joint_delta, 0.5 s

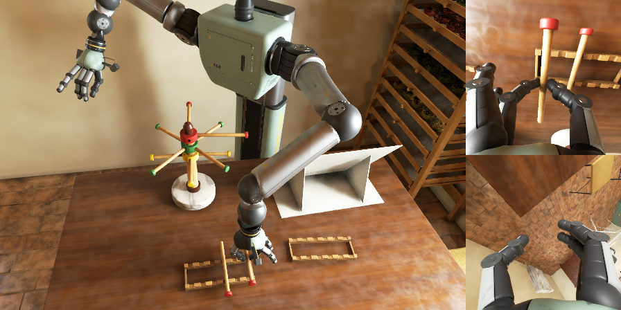R joints 147 57 -123 124 -74 6 135, 537 -294 403, 50 0 -87, 82 32 47, 48, tips 0 -34 145, 23 32 146, 0 31 147, -23 102 129. L joints 99 50 -125 87 -63 7 -99, 551 384 79, 0 0 -100, 70 -71 0, 6, tips 0 13 144, 23 -82 144, 0 -11 146, -23 -80 144. Torso joints 728. Base. Camera 1044 662 1036, -60 -42 -68, -59 81 2

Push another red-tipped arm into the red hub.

R501501500500499501499501t500500500i500500501m500500500r500500500 L543475507508463526527494t500491496i500502501m500515494r500502501 B500500500
